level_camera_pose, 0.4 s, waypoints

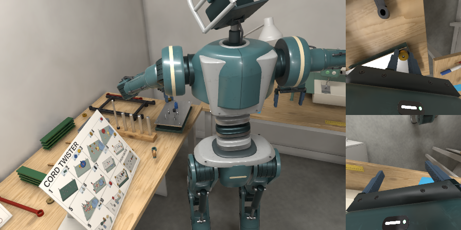R 508 758 1192, 0 100 0, -100 0 -3, 110. L -80 807 1391, 1 100 0, 79 -1 61, 25. Base. Camera 869, -4 55 83, 100 7 0
R627689548500600500400500497110 L480702598501600500579499561025 B500500500

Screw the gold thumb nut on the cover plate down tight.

L480702598501600500579499561039
